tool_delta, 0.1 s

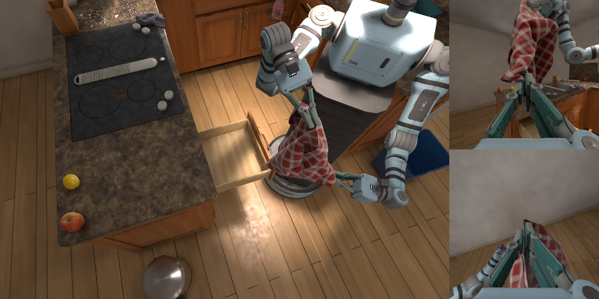R 216 513 330, 38 35 -85, -89 40 -23, 2. L 351 756 271, -94 -24 25, 26 0 97, 3. Camera 1970, 0 90 44, 100 0 0

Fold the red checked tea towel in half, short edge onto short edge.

R507490495499501499498 L511503499500502500497
